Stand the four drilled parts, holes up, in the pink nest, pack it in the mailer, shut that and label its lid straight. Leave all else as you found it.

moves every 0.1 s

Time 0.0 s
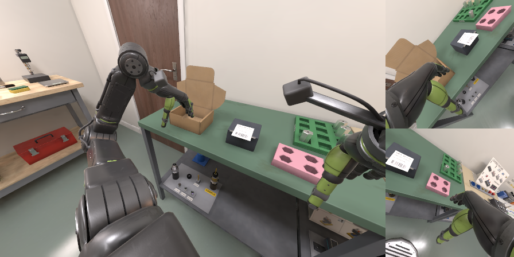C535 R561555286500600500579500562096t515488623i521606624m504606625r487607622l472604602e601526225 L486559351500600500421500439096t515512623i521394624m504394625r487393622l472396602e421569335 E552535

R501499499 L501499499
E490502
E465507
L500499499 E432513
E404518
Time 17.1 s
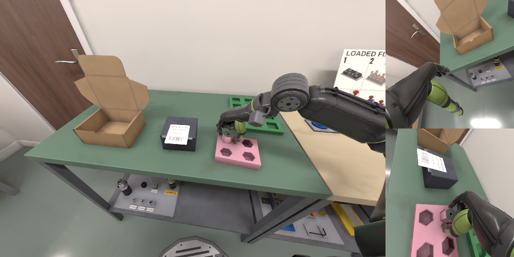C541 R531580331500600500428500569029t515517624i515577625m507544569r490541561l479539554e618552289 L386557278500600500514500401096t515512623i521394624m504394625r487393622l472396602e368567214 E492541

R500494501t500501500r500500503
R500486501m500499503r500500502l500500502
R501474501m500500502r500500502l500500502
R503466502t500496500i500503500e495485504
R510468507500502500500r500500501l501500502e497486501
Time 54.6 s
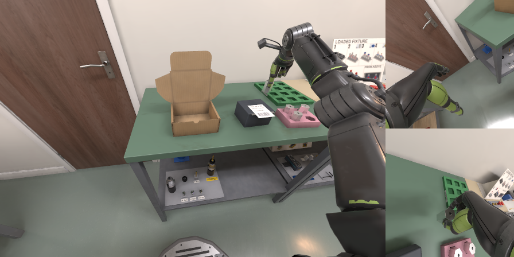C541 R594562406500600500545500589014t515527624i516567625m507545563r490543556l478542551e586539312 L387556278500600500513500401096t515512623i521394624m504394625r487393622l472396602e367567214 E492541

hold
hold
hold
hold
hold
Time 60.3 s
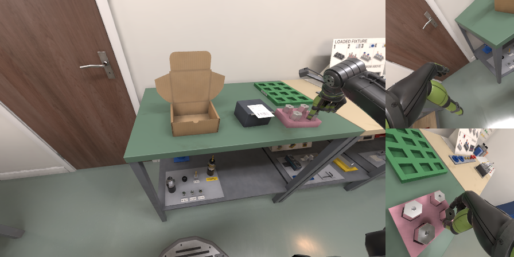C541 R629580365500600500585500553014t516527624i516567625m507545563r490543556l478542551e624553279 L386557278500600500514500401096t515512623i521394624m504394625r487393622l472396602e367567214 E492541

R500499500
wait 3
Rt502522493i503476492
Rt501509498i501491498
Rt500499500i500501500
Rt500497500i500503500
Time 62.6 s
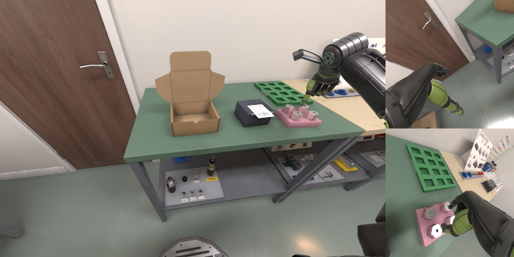C541 R617566372500600500571500570028t515517624i515576625m507543574r490541566l479539559e619549287 L386557278500600500514500401096t515512623i521394624m504394625r487393622l472396602e368567214 E492541

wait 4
R500500499
hold
hold
hold
Rt500499500i500502500m500500501
Rt499488501i500515499m499503510r500500503l500500501
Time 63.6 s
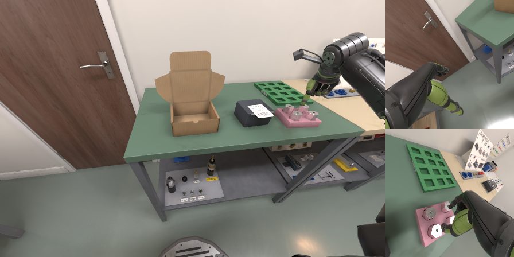C541 R617567372500600500572500570028t515517624i515576625m507543574r490541566l479539559e619549287 L386557278500600500514500401096t515512623i521394624m504394625r487393622l472396602e367567214 E492541

Rt499470498i502532494m498524533r498507526l501499512
Rt500457488i504540488m497561539r495538547l497517539
Rt499462483i505534485m499574522r498574539l493558540
Rt498477485i504521488m500562499r499575512l488581512
Rt500490492i502511493r500547493l494565485
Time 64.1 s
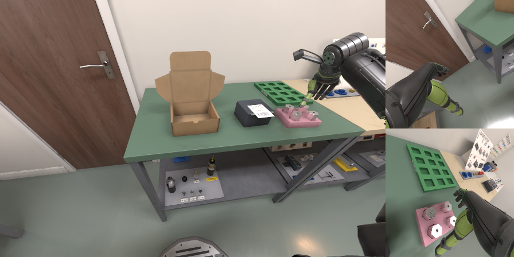C541 R617567372500600500572500570096t513468610i520625611m504619613r487607615l471593605e619549287 L386557278500600500514500401096t515512623i521394624m504394625r487393622l472396602e367567214 E492541

Rt502496496i501505496m500512495r501518493l498531480
Rr500511494l501510490
R500501500
R500504500
R501509499t500502501i500499501m500499500r500499502l501499502
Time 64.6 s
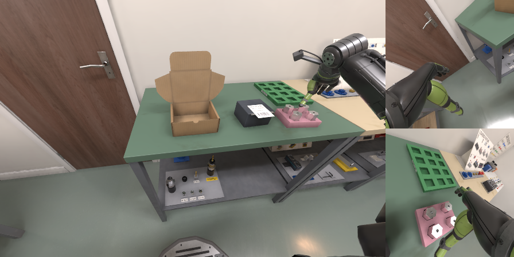C541 R617567372500600500572500570096t515464607i521630607m504630608r488631604l469625584e619549286 L386557278500600500514500401096t515512623i521394624m504394625r487393622l472396602e368567214 E492541

R501515499t500506504i500497502m500498501
R501519499t500502501i500499501m500499500r500498502
R500519499t500506504i500497502m500498501
R500518499t500511507i500494504m500497502
R500518499t500512508i500493504m500496502
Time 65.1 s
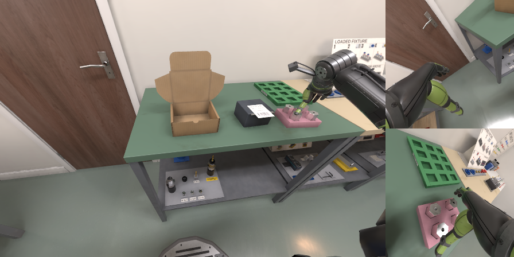C541 R617577371500600500571500570096t515472612i521625610m504628609r488629607l470623586e621552284 L386557278500600500514500401096t515512623i521394624m504394625r487393622l472396602e367567214 E492541

R500514500t500494496i500502499m500500501
R500509500m500502500
R500505500t500490494
hold
hold
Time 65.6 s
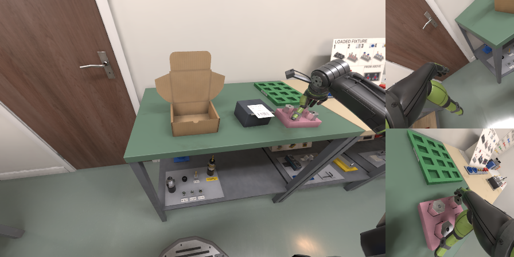C541 R618582371500600500572500570096t515466609i521627609m504628610r488629607l470623586e622554283 L386557278500600500514500401096t515512623i521394624m504394625r487393622l472396602e367567214 E492541

Rt500502502i500497503m500496504r500495504l501497503
Rt500506505m500495504r500494504
Ri500496503m500495504r500494504l501498503
Ri500496504m500495504r500495504l501499502
Rt500501501i500496504m500495504l501498502
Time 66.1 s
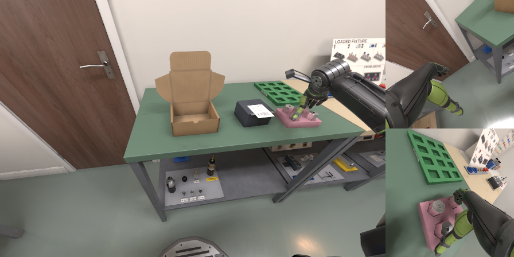C541 R618582371500600500572500570096t515471613i521623613m504622615r488621612l471620589e622554283 L386557278500600500514500401096t515512623i521394624m504394625r487393622l472396602e367567214 E492541

Rt500496497i500495504m500495504r500496503l501496504
Rt500495496i500493505m500500499r500495503l501495505
Rt500501500i500497501m500499500r500495504l500494505
Rt500511506i499494502m500496501
Rt500520510i499490503m500493502l500498502
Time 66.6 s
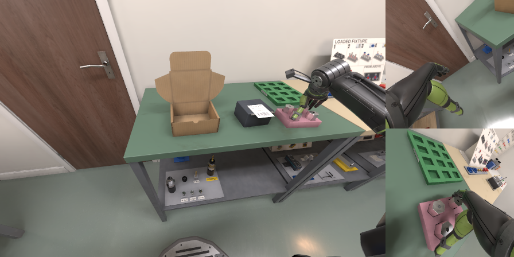C541 R618582371500600500571500570096t515472614i521617617m504619617r488615617l472611597e621554283 L386557278500600500514500401096t515512623i521394624m504394625r487393622l472396602e367567214 E492541

Rt501525510i499486504m500491502
Ri499488504m500491502
Rt501516505i499487505m501487504r500497501l500498502
Rt500514503i498487505m501485505r500496502l500497502
Rt500514503i498486505m501485505r500496502l500496503
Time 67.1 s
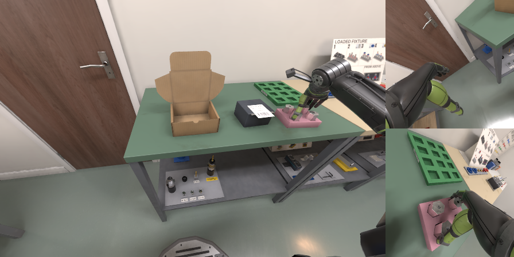C541 R618581371500600501571500570096t516487621i523609621m503616619r488612619l472609599e621554283 L386557278500600500514500401096t515512623i521394624m504394625r487393622l472396602e367567214 E492541

Rt500517503i497486504m501484505r500496502l500497502
Rt500519504i497486505m502483505r500496502l499498501
R499503499499501500500i497487504
hold
Rr500499500
